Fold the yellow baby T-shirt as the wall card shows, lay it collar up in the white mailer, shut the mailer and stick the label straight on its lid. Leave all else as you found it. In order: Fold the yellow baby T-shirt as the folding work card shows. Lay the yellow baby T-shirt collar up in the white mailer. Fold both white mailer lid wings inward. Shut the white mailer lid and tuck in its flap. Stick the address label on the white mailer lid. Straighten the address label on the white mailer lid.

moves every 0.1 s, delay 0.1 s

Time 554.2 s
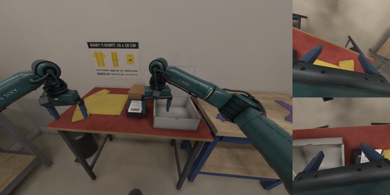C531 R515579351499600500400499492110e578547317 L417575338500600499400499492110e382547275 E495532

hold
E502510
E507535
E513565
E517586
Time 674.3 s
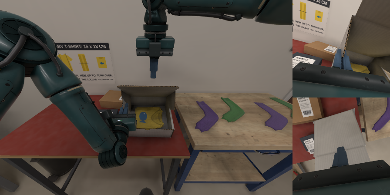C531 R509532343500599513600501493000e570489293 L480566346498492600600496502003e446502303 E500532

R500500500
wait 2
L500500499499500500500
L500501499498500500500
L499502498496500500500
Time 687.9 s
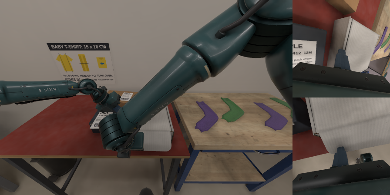C531 R487594312502591541600500496000e543491294 L475583351555581521583445495000e392524290 E500532

R500508506501500500500
R500506506502499500500
R500506507
R499505508501500500500e501508507
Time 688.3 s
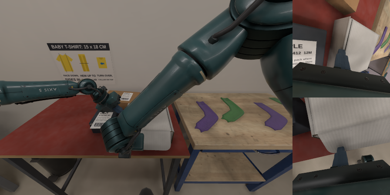C531 R487596314501590543600500496000e541492294 L475583351555581521583445495000e392525290 E500532

R499504508501500500500e503510509
R499503508501500500500e503508508
R499503507501500500500e502505505
R499502506
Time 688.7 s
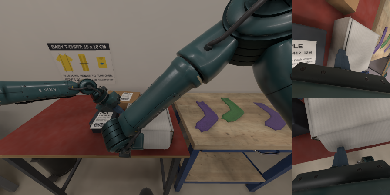C531 R487597315502590544600500496000e542495296 L475583351555581521583445495000e392525290 E500532

hold
hold
R500501507501500501500
R500501509
R501501511502500500500
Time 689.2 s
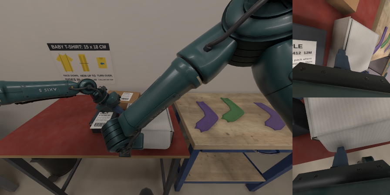C531 R487597316502590545600500496000e542495297 L475583351555581521583445495000e392525290 E500532

R502500511
R501497512502500500500
R501495513
R501492512 L501511497
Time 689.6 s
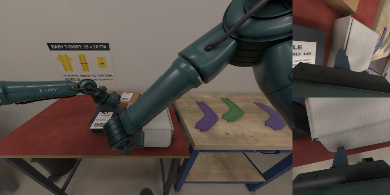C531 R488597318502589545600500496000e543495297 L475583351555581522583445495000e392525290 E500532

R501491509
R500491507
R500492506 L500510497
R501492506
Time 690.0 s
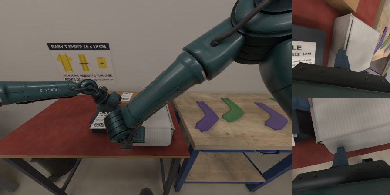C531 R488593320502589546600500496000e545494296 L475584351555581521583445495000e392525290 E500532

R501492505
R501494505
R500496504
R500498503
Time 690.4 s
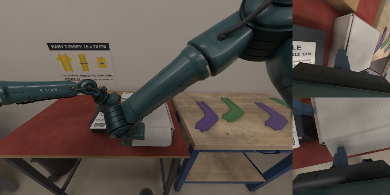C531 R488590321502589546600500496000e547493296 L475584351555581521583445495000e392525290 E500532

hold
hold
hold
R502497499
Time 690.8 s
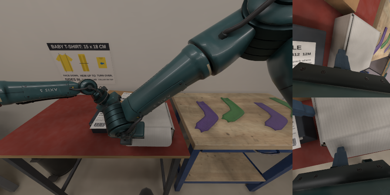C531 R488589321502589546600500496000e547492296 L475584351555581521583445495000e392525290 E500532

R504493496500499500500
R504490494
R502487494500499500500
R502485494
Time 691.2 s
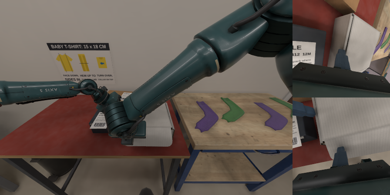C531 R489587320501589547600500497000e549490294 L475584351555581521583445495000e392525290 E500532

R502484495
R501483496
R501482498
R502482500
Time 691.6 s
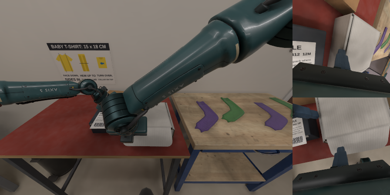C531 R490579317501588547600500497000e552487292 L475584351555581521583445495000e392525290 E500532

R502483501
R501484502
R502485503e507494494
R501487504
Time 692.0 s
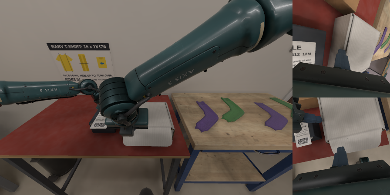C531 R490572317501588547600500497000e556485290 L475584351555581521583445495000e392525290 E500532

R501489504
R500494502
R500498501
hold
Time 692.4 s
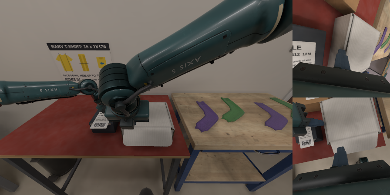C531 R491567318501589547600500498000e558483288 L475584351555581521583445495000e392525290 E500532

hold
R500507496498500500500
R501514491497500500500
R500519488496500500500
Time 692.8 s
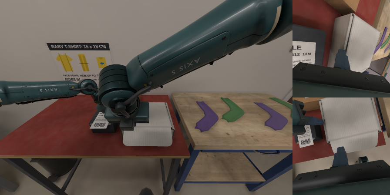C531 R491569317501589545600500497000e558484289 L475584351555581521583445495000e392525290 E500532

R499522487495499500500
R499525486494500500500
R499527487494500500500
R499529487494500500500
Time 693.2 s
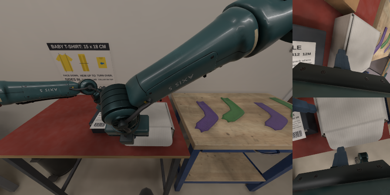C531 R491578311501592538600500498000e556486292 L475584351555581521583445495000e392525290 E500532

R500530489495500500500
R500528493496500500500
R500526496496500500500
R500522501e492508505
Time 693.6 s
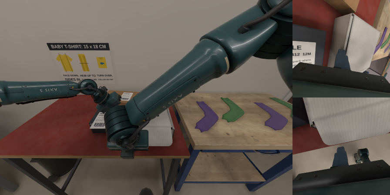C531 R491591306501595532600499498000e551492296 L475584351555581521583445495000e392525290 E500532

R501518503
R501510503
hold
hold
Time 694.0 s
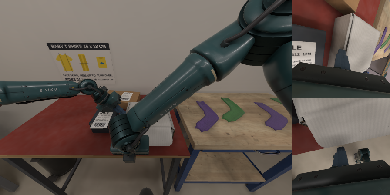C531 R491597307501595530600499498000e549495298 L475584351555581521583445495000e392524290 E500532

hold
R500500503
R501500507
R501501509
R500503510
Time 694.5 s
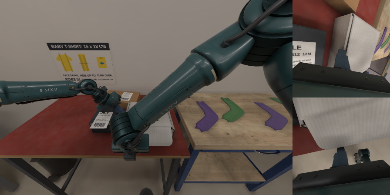C531 R491597309501595530600499498000e549495298 L475584351555581521583445495000e392524290 E500532

R500503511
R500501510
R500497511
R500493513
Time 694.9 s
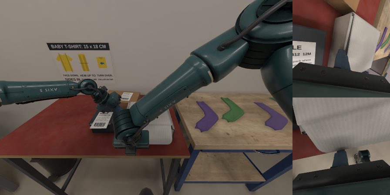C531 R491598313501595530600499498000e550497300 L475584351555581521583445495000e392524290 E500532

R500490513
R500489512
R499488511
R499488511
